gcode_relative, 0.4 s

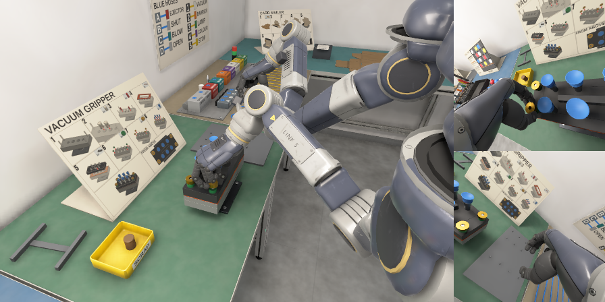R 467 -454 1003, 0 0 -100, 98 18 0, 37, tips 15 21 124, 24 73 125, 6 73 126, -10 41 66, -22 39 60. L 440 -82 940, 0 0 -100, -79 -62 0, 17, tips 15 -30 124, 23 -61 125, 6 -64 125, -10 -43 56, -22 -42 51. Base. Camera 194 401 1411, 32 -75 -57, -92 -40 0

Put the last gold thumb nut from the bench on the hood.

T1 G91 G1 X0.0 Y0.0 Z0.0 A0.0 B0.0 C0.0 S37.0
T2 G91 G1 X-0.8 Y-0.4 Z-0.4 A0.1 B0.1 C-5.2 S2.6
